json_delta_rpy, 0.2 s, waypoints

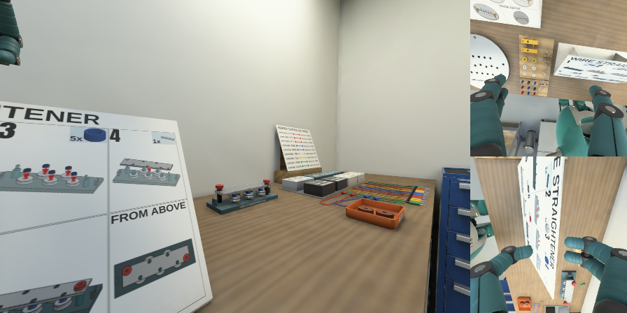R 496 41 314, 1 -1 -100, 100 0 1, 44, tips 0 -31 130, 12 30 130, -12 30 130. L 488 284 376, 0 0 -100, 0 -100 0, 126, tips 0 75 145, 12 -74 147, -12 -74 147. Base. Head -41 2. Camera 176 -59 204, 75 -66 -4, -66 -75 0

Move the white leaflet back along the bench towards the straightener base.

{"right": {"position": {"x": -0.2, "y": -1.1, "z": 0.1}, "rotation": {"roll": 0.3, "pitch": -0.2, "yaw": -0.8}, "thumb": {"thumb_x": 0.0, "thumb_y": 0.1, "thumb_z": 0.6}, "index": {"index_x": 0.0, "index_y": -0.1, "index_z": 0.1}, "middle": {"middle_x": 0.0, "middle_y": -0.1, "middle_z": 0.1}}, "left": {"position": {"x": -0.1, "y": -0.9, "z": 1.1}, "rotation": {"roll": 0.0, "pitch": -0.2, "yaw": 0.0}}, "base": {"forward": 3.4, "left": 24.1, "turn_left": -4.2}, "head": {"pan": 0.1, "tilt": 0.0}}
